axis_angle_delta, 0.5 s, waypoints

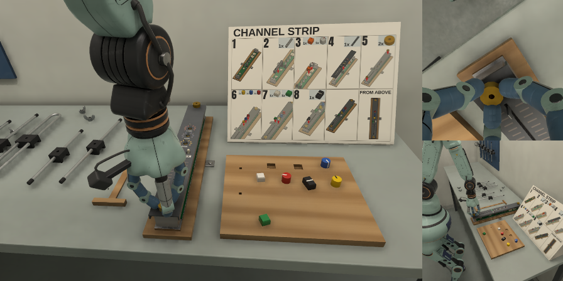R 260 -12 59, 0 0 -100, 74 68 0, 17, tips 0 -18 147, 15 7 147, -14 8 146. Base. Camera -8 -226 404, 76 34 -56, 38 -92 -5

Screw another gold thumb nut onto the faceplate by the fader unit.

position: -0.1 0.1 0.0; rotation: 0.01 0.00 -1.00 45.3; gripper: 0.2; thumb: 0.0 0.9 -0.4; index: -1.0 -0.6 -0.5; middle: 0.9 -0.6 -0.5
